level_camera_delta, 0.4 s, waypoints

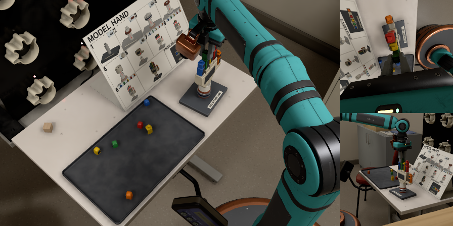R 106 852 845, 0 100 1, 83 0 -56, 18. Camera 1089, -1 81 58, 100 1 0

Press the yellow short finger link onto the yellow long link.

R500496500500501500510
